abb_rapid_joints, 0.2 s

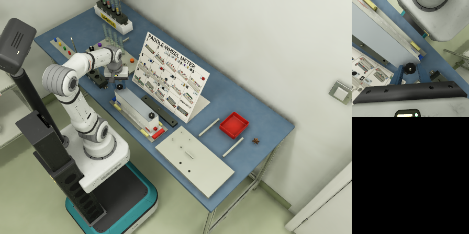R joints -25 -13 138 0 56 -22, 304 117 118, 0 0 -100, -73 68 0, 37. Torso joints 420. Base. Camera -207 -819 1356, 39 40 -83, 72 -69 0
MoveAbsJ [-25.5,-13.5,137.7,0.2,55.8,-21.8], vmax, fine, tool0;
g_MoveTo 37.0;
Set_torso [420.4];
Set_base [0.0,0.0,0.0];

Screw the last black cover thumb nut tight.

MoveAbsJ [-25.6,-13.5,137.7,0.0,55.7,-48.1], vmax, fine, tool0;
Set_base [0.1,0.1,0.0];
